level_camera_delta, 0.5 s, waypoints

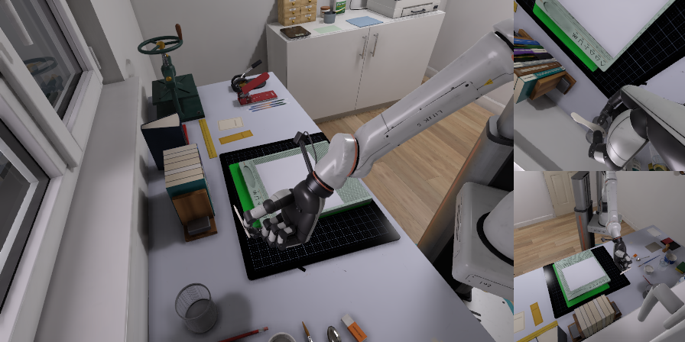R -71 549 381, -92 16 -36, 11 98 16, 5, tips 24 46 155, 26 82 158, 9 64 89, -14 61 80, -31 60 72. Camera 731, -5 68 73, 100 8 0

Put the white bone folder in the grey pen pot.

R470500440441532494495t501511496i502490495m500500501r500500500l500500500
